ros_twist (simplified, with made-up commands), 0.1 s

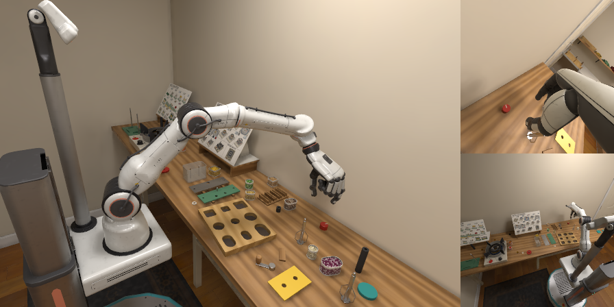R 744 -338 190, 0 0 -100, 28 -96 0, 35, tips 22 28 177, 22 105 178, 9 62 106, -14 57 94, -30 55 84. Base. Camera -85 -807 748, 55 73 -41, 81 -58 5

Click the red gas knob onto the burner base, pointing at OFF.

twist: {linear: {x: 0.123, y: -0.017, z: 0.007}, angular: {x: 0.02, y: 0.00, z: 0.09}}
gripper: {position: 0.035}
thumb: {thumb_x: 0.000, thumb_y: 0.000, thumb_z: 0.000}
index: {index_x: 0.000, index_y: 0.000, index_z: 0.000}
middle: {middle_x: 0.000, middle_y: 0.000, middle_z: 0.000}
ring: {ring_x: 0.000, ring_y: 0.000, ring_z: 0.000}
little: {little_x: 0.000, little_y: 0.000, little_z: 0.000}
cmd_vel: {linear: {x: 0.000, y: 0.000}, angular: {z: 0.00}}
